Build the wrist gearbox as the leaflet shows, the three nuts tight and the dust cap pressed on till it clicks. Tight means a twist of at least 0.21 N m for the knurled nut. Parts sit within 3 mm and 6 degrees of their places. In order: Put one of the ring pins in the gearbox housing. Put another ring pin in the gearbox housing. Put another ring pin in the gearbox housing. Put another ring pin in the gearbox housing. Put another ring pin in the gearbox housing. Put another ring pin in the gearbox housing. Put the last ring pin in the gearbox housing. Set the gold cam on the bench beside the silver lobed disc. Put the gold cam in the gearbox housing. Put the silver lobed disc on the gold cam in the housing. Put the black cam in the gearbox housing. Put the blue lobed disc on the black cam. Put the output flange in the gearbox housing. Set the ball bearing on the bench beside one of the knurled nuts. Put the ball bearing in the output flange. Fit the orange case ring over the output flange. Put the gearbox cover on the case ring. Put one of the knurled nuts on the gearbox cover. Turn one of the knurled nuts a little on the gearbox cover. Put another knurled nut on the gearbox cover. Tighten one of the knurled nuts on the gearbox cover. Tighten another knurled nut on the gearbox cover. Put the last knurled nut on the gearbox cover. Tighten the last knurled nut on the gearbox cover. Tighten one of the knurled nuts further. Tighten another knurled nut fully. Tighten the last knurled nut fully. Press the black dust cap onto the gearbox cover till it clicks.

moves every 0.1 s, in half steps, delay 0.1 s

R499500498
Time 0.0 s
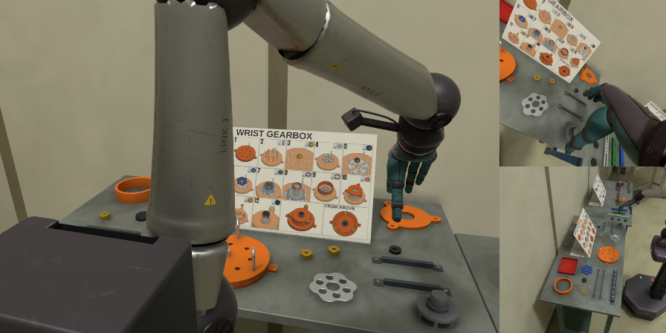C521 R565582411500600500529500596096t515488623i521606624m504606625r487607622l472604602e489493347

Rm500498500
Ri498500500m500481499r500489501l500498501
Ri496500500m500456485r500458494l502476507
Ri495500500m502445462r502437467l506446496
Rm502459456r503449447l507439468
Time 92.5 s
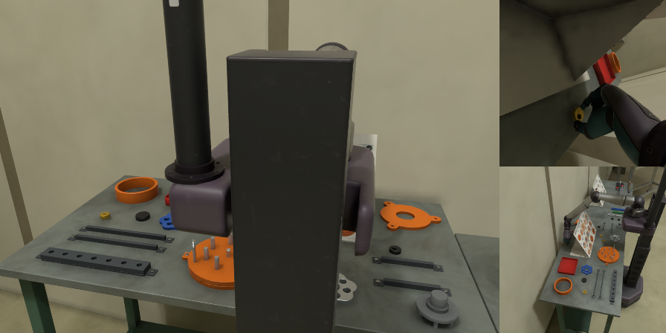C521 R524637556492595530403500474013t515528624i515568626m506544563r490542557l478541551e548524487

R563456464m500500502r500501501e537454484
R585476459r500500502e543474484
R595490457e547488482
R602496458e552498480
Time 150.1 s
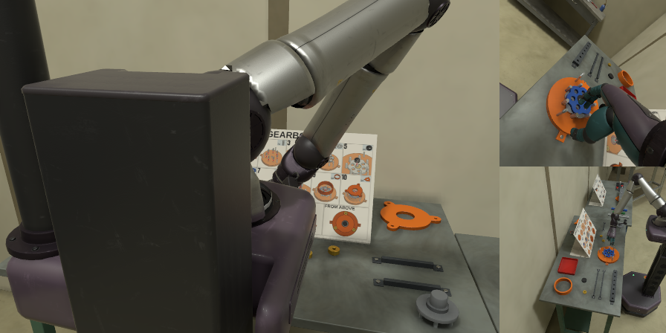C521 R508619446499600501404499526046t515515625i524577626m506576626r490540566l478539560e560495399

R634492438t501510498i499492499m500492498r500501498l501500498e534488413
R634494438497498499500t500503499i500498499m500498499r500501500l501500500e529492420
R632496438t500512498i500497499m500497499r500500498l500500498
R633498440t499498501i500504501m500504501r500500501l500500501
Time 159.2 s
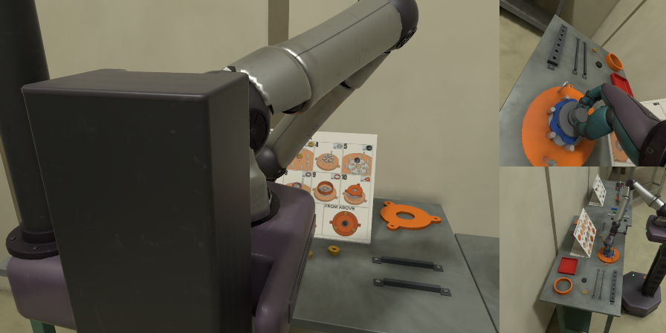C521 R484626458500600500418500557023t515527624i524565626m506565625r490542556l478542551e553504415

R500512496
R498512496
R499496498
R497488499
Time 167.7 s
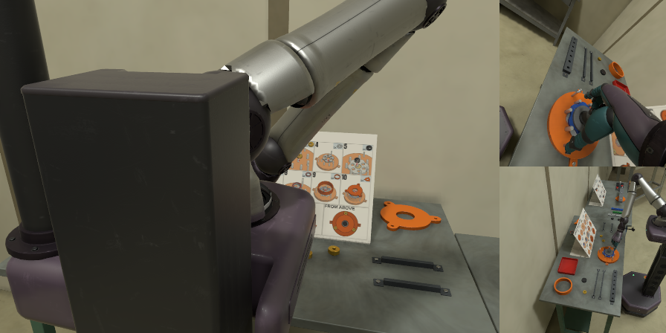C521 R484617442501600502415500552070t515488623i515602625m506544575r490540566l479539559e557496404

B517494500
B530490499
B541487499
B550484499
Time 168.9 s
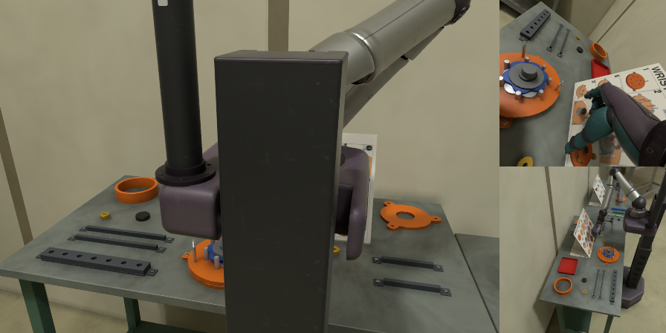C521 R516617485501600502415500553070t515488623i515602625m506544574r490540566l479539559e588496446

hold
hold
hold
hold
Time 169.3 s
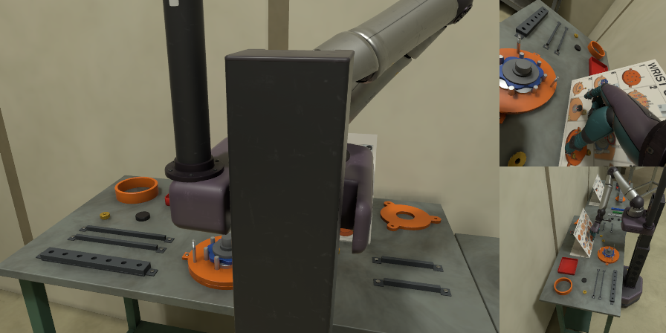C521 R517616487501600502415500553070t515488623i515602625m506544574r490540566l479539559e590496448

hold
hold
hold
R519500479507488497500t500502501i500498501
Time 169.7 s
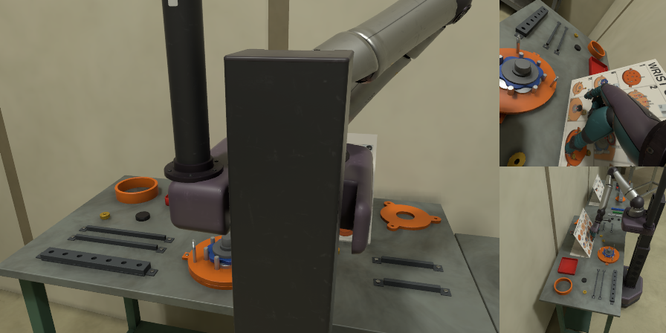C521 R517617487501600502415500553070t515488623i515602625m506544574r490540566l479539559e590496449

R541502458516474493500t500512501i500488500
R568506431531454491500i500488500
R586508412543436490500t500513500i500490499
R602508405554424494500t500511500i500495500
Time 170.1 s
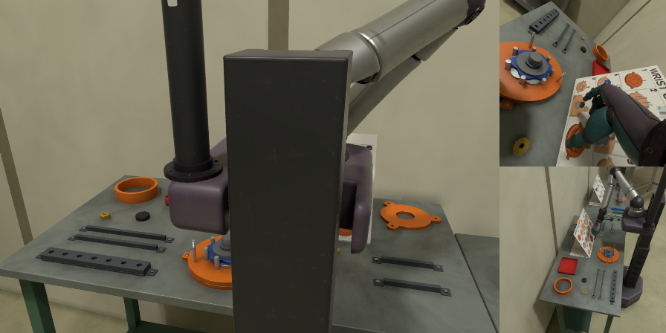C521 R523617482504599510409499542055t515498625i515591626m506544574r490540566l479539559e595497441

R611508410556420497500t500506500i500494500e564576253
R623510428548432501500t500506500e533578269
R630510453538448501500t500507500i500492500m500500499r500500499e509564317
R634508487522468501500t500503500i500499500m501500500r500500501e498546387
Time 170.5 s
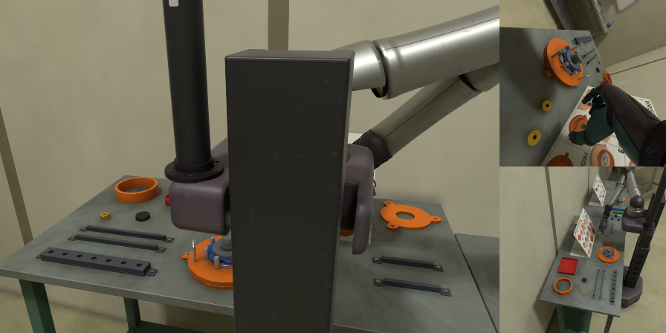C521 R540618469495592540400495500042t515507624i515584625m506544574r490540566l479539559e607508403

R634504515m500499500r500500501e498532446
R630502541503494501500m500500501e504522498
R626500558e508520523
R622500564
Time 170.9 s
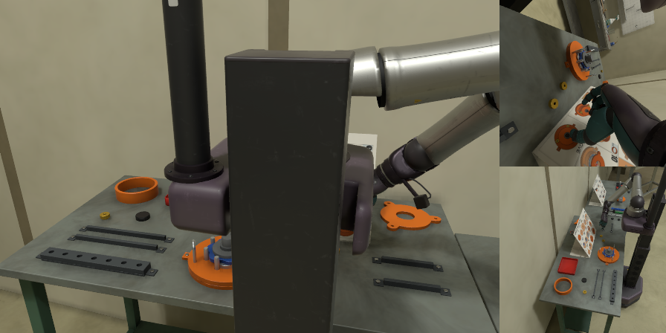C521 R562619469488587548401495485038t515510624i515583625m506543574r490540567l479539559e607515388

R622498564r500500499
R625500556
R624506553
R611530554
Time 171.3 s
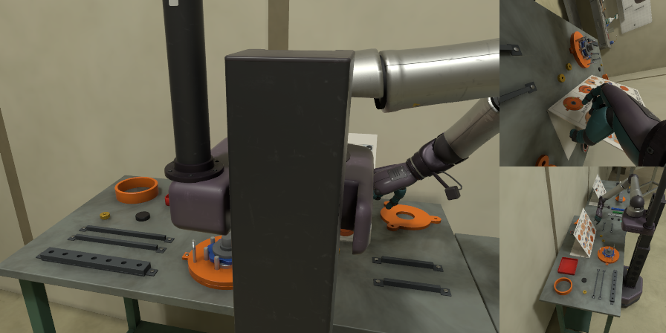C521 R583619480488587547401494485038t515510624i515583625m506544575r490540566l479539559e608519395

R591552563
R562568580
R537570598
R524556614
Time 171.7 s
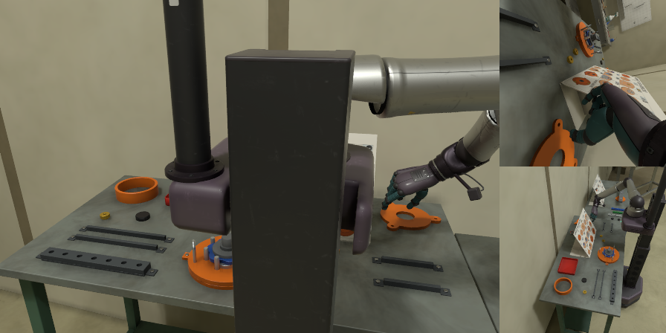C521 R600626490488587548401494485038t516510624i515583625m506544575r490540566l479539559e610529406

R523536626
R527518630
R528508628
R525502607
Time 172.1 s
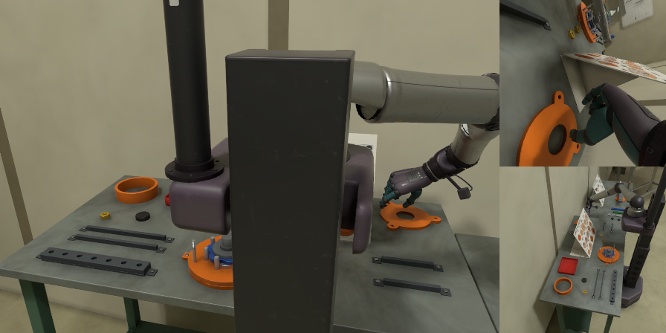C521 R605634510487587547401494485038t516510624i515583625m506544575r490540566l479539559e606541427

R519500583
R511498550
hold
hold
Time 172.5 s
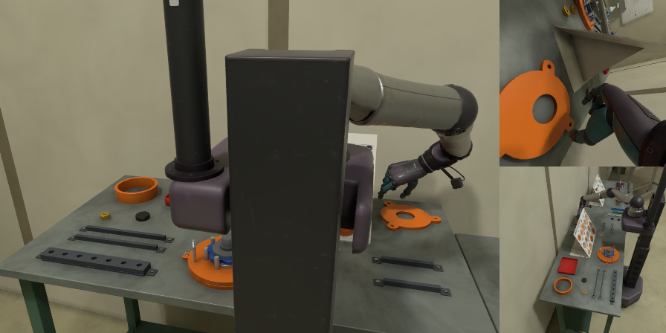C521 R609634526488587547401494485038t515510624i515583625m506544575r490540566l479539559e598549445

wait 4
R497498499
hold
R495498498
hold
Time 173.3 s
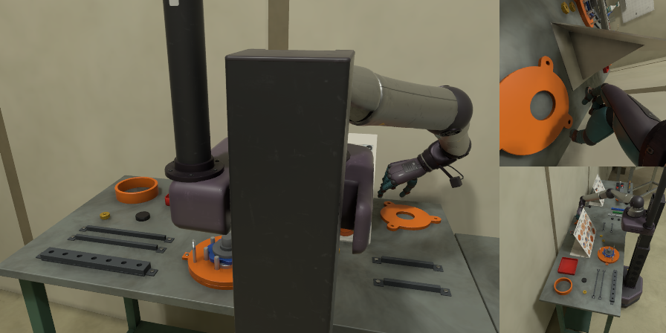C521 R609634527488587547401495485038t515510624i515583625m506544575r490540566l479539559e598549445

hold
R499498498
hold
R496496500
R476488506
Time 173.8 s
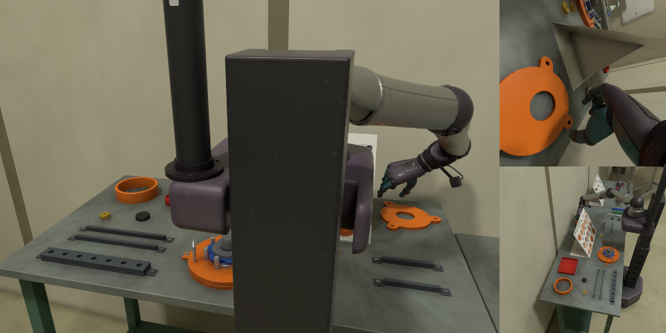C521 R609634527488587547401495485038t515510624i515583625m506544575r490540566l479539559e598548445

R457482512
R445482518
R445486518
R460492513
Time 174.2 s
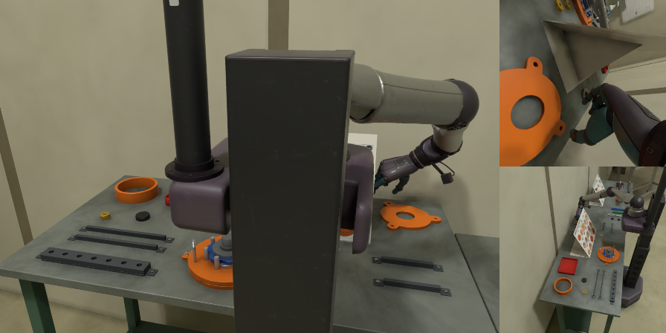C521 R602632529488587547401495485038t515510624i515583625m506544575r490540566l479539559e599545444

hold
hold
hold
hold
R486496502
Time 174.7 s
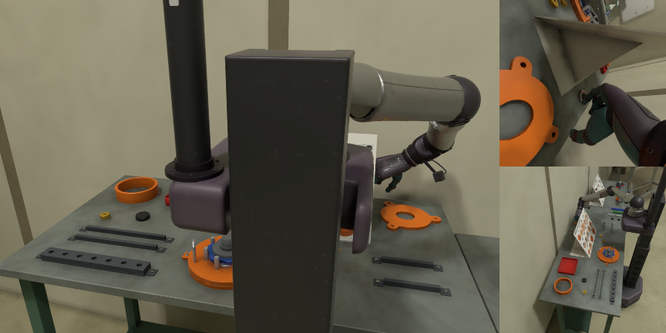C521 R599631530488587547401495485038t515510624i515583625m506544575r490540566l479539559e600543444

R471496508
R446496517
R425498524
R411500531
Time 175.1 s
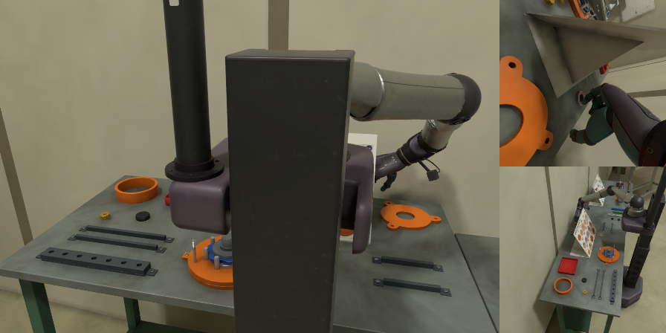C521 R592631533488587547401495485038t515510624i515583625m506544575r490540566l479539559e600542444

R405502533
R405508533e488506523
R408516530
R425528524
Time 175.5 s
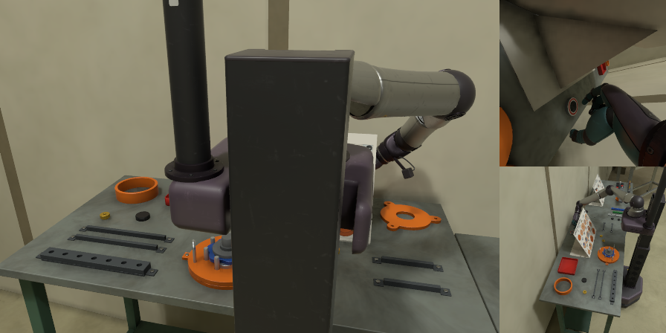C521 R578632538488587547401495485038t515510624i515583625m506544575r490540566l479539559e599541447

R445534518
R467528510
hold
R495504498500500500500
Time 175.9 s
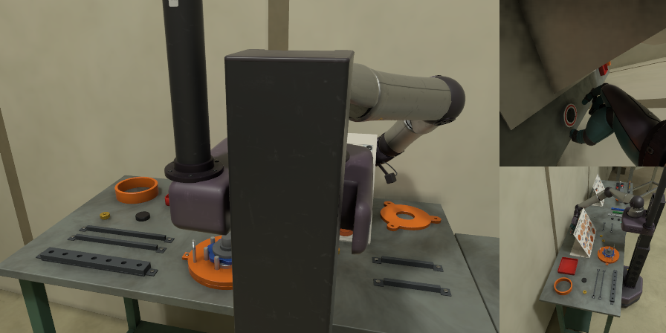C521 R569637541488587547401495485038t515510624i515583625m506544575r490540566l479539559e596545450

hold
hold
R499498498
R499504498
R500516500
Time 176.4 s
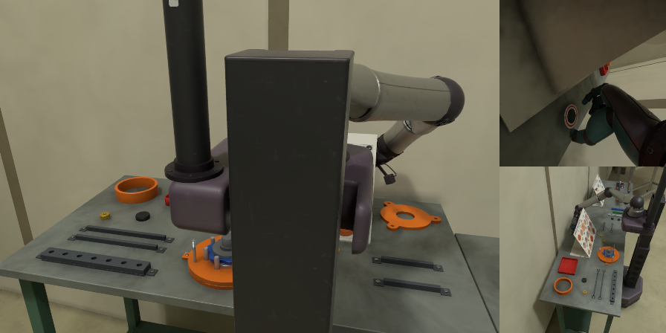C521 R569638541488587547401495485038t515510624i515583625m506544575r490540566l479539559e596545450

R498524501
R497528499
R499524498
R499520498
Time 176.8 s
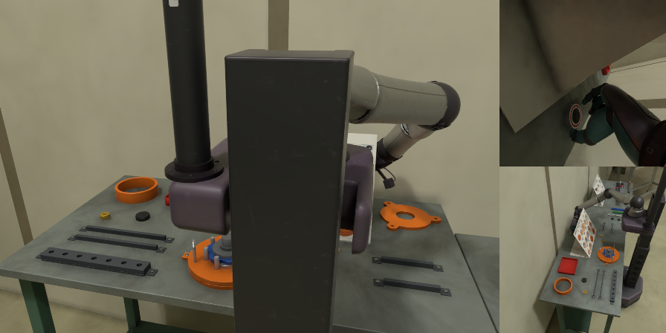C521 R569642541488587547401495485038t515510624i515583625m506544575r490540566l479539559e595547451

R499514498
hold
hold
hold
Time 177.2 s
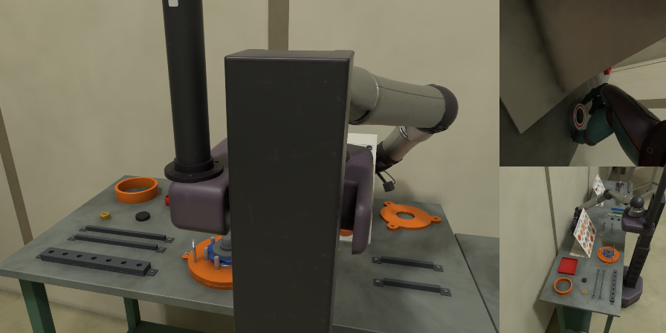C521 R570643541489587547401495485038t514510624i515583625m506544575r490540566l479539559e594549452

Rt501505500i499495500
hold
Ri500495500
Rt502504500i501500500
Rt502504500i500501500
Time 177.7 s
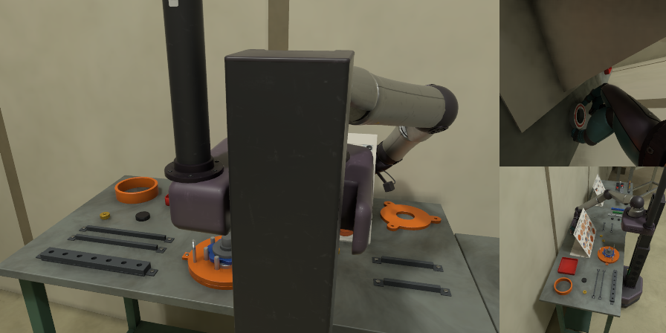C521 R570644541489587547401495485033t513513624i515579625m506544575r490540566l479539559e594549452

Rt502500500i500499500
Rt502505500i500494500m500500498
Rt503509500i501489499m500500497r500500497l500501498
Rt503514499i501487498m500500497l501500497
Rm500500497r500500497l501501497
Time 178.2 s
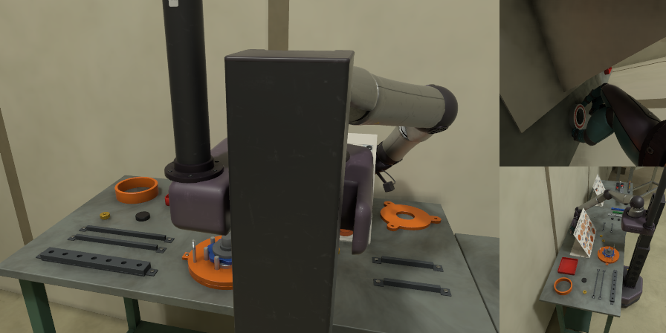C521 R570644541489587547401495485031t512513624i515575625m506544572r490540564l479539558e594549452

Rt503515498i501488498m500500497r500500497l501501498
Rm500500497r500500497l500500498
Rm500500497r500500497l500500498
Rm500500497r500500497l500500498
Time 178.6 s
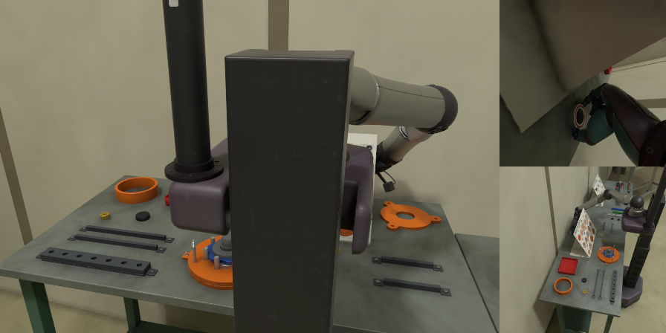C521 R570644541489587547401495485030t512514624i515575625m506544569r490540561l479540555e594549452

hold
Rm500500497r500501498l500501498
R497498497
R497488497t504514499m500500497r500501498l500501498
R499474498
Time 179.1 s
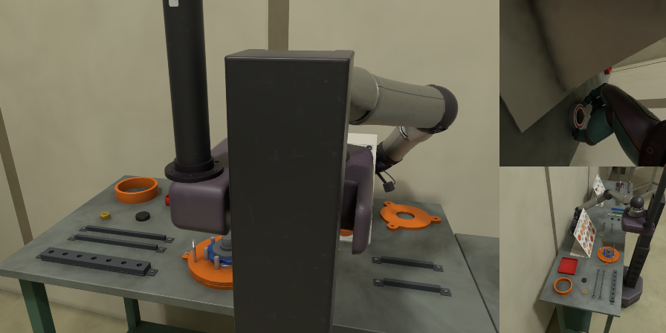C521 R569644541489587547401495485030t513514624i515575625m506544564r490541557l478541552e594549452

R507452497
R518436492t500514498m500501499r499502499
R545446482
R571466473
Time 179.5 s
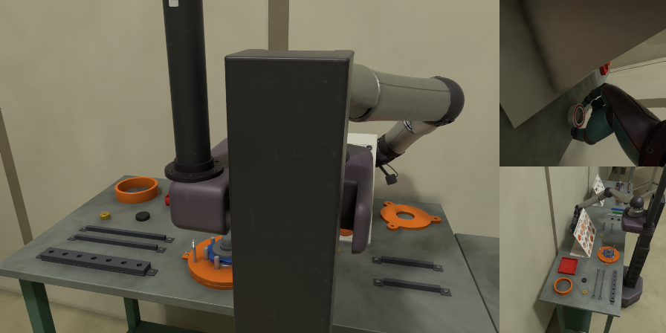C521 R571636541488587547401495485030t515514624i515575625m506544563r490542556l478541551e596545450

R590486467
R599496463
R598498459
R597498457
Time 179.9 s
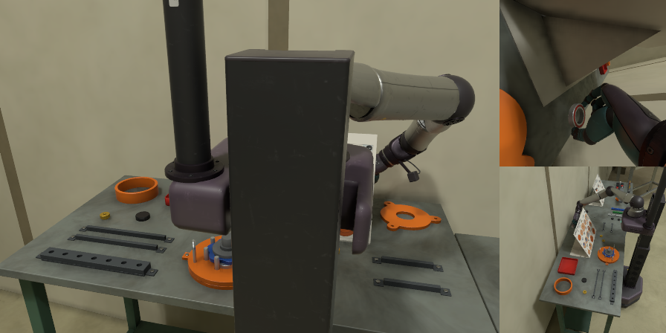C521 R586634536488587547401495485030t514515624i515575625m506545562r490543556l478541551e598543446

R595494452
R587492444500498500500
R570484430500494500500
R545478419500490500500t499514498
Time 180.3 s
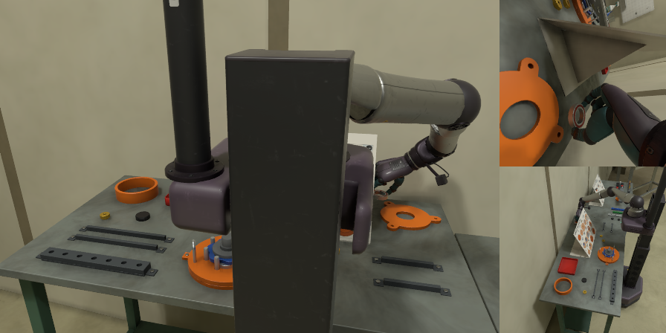C521 R603633526487587547401494484030t514515624i515575625m506545562r490543556l478541551e601545441

R516472408500488500500
R492470403500486500500
R475472399500484500500
R468474398498482501500e525458417
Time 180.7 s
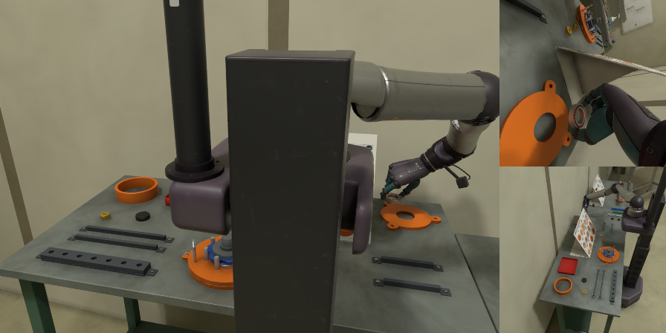C521 R605629513485587547403495478030t512515624i515576625m506545562r490543556l478541551e605540432

R465478400498482501500e519462419
R461480401498480501500e514460428
R458482400500480500500
R456484401500478500500
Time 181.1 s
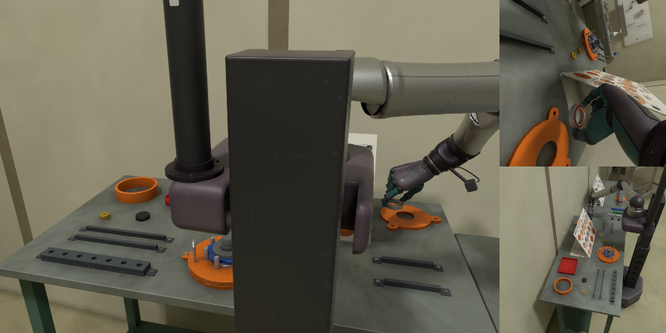C521 R599626496480587544405495468030t512515624i515576625m506545562r490543556l478541551e609532418

R455484402500478500500
R453486403498478501500
R450486406498478501500e500482430
R444488409498478501500e498494426
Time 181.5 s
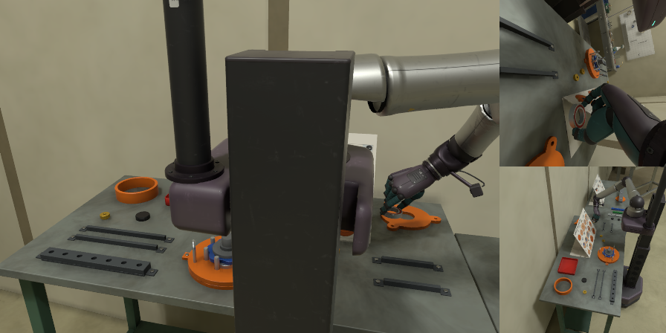C521 R591624480475587542410495457030t512515624i515576625m506545562r490543556l478541551e610525408

R438488414500478500500e496500427
R431488417500476500500e493498431
R425488424500476500500e493494444
R421490430498476501500e493490455
